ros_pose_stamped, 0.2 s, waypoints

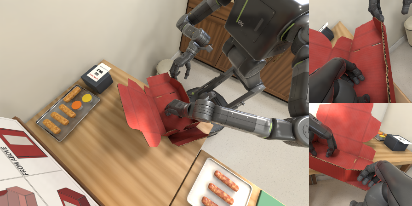R 378 15 905, 13 42 -90, 99 -2 14, 45, tips 15 17 124, 21 77 126, 4 77 125, -13 78 121, -27 80 110. L 481 196 877, 1 1 -100, -45 89 0, 31, tips 15 -24 124, 21 -69 125, 4 -69 125, -12 -70 121, -27 -71 110. Base. Camera 682 444 1539, -15 -45 -88, -94 34 -1
right_pose: {position: {x: 0.3776, y: 0.0155, z: 0.9048}, orientation: {x: -0.686, y: -0.692, z: -0.199, w: 0.102}}
right_gripper: {position: 0.0452}
right_thumb: {thumb_x: 0.0151, thumb_y: 0.0167, thumb_z: 0.1241}
right_index: {index_x: 0.0214, index_y: 0.0771, index_z: 0.1255}
right_middle: {middle_x: 0.0043, middle_y: 0.0767, middle_z: 0.1248}
right_ring: {ring_x: -0.0129, ring_y: 0.0779, ring_z: 0.1212}
right_little: {little_x: -0.0272, little_y: 0.0800, little_z: 0.1095}
left_pose: {position: {x: 0.4814, y: 0.1956, z: 0.8772}, orientation: {x: -0.234, y: 0.972, z: 0.002, w: 0.005}}
left_gripper: {position: 0.0306}
left_thumb: {thumb_x: 0.0149, thumb_y: -0.0237, thumb_z: 0.1241}
left_index: {index_x: 0.0211, index_y: -0.0693, index_z: 0.1249}
left_middle: {middle_x: 0.0040, middle_y: -0.0693, middle_z: 0.1251}
left_ring: {ring_x: -0.0122, ring_y: -0.0698, ring_z: 0.1213}
left_little: {little_x: -0.0273, little_y: -0.0713, little_z: 0.1096}
base: {forward: 0.0000, left: 0.0000, turn_left: 0.000}

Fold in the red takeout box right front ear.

right_pose: {position: {x: 0.4036, y: 0.0273, z: 0.9099}, orientation: {x: -0.686, y: -0.692, z: -0.200, w: 0.102}}
right_gripper: {position: 0.0461}
right_thumb: {thumb_x: 0.0153, thumb_y: 0.0168, thumb_z: 0.1241}
right_index: {index_x: 0.0215, index_y: 0.0766, index_z: 0.1259}
right_middle: {middle_x: 0.0043, middle_y: 0.0777, middle_z: 0.1258}
right_little: {little_x: -0.0272, little_y: 0.0801, little_z: 0.1095}
left_pose: {position: {x: 0.4789, y: 0.1962, z: 0.8644}, orientation: {x: -0.233, y: 0.973, z: 0.000, w: 0.001}}
left_gripper: {position: 0.0291}
left_thumb: {thumb_x: 0.0151, thumb_y: -0.0256, thumb_z: 0.1242}
left_index: {index_x: 0.0215, index_y: -0.0694, index_z: 0.1251}
left_middle: {middle_x: 0.0041, middle_y: -0.0692, middle_z: 0.1252}
left_little: {little_x: -0.0275, little_y: -0.0715, little_z: 0.1096}
base: {forward: 0.0001, left: 0.0000, turn_left: 0.000}
